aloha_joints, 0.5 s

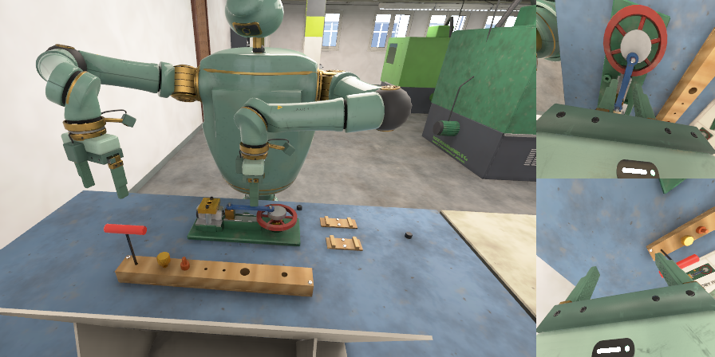R joints 120 56 -112 104 -110 102 -147, 471 -303 180, 0 0 -100, 34 94 0, 98. L joints 98 18 -97 113 120 -101 38, 371 20 109, 0 0 -100, 100 4 0, 28. Torso joints 344. Base. Camera 953 88 473, -88 -5 -46, -7 100 2
[1.715, 0.310, -1.688, 1.971, 2.093, -1.755, 0.668, 0.25, 2.088, 0.977, -1.957, 1.817, -1.920, 1.772, -2.558, 0.89, 0.344, 0.000, 0.000, 0.000]

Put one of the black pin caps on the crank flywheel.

[1.770, 0.684, -1.756, 2.203, 2.067, -1.707, 0.846, 0.29, 2.088, 0.977, -1.957, 1.817, -1.920, 1.772, -2.558, 0.89, 0.344, 0.000, 0.000, 0.000]
